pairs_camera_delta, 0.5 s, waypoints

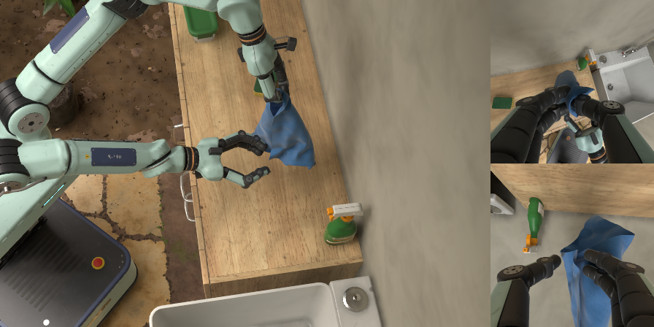R 38 -10 1621, 91 1 40, -18 -89 42, 39, tips 0 -32 177, 15 30 178, -15 30 178. L 75 -157 1457, 32 63 71, -7 76 -64, 0, tips 0 2 174, 15 -11 178, -15 -10 175. Camera 2509, 1 -44 -90

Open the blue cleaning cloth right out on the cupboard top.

R: position x=+35 y=+2 z=-2 rotation rx=+0.0 ry=+0.1 rz=-0.1 grip=-1 thumb thumb_x=+0 thumb_y=+0 thumb_z=+0 index index_x=+0 index_y=+0 index_z=+0 middle middle_x=+0 middle_y=+0 middle_z=+0 | L: position x=+0 y=+0 z=+0 thumb thumb_x=+0 thumb_y=-24 thumb_z=-15 index index_x=+0 index_y=+24 index_z=-12 middle middle_x=+0 middle_y=+14 middle_z=-7
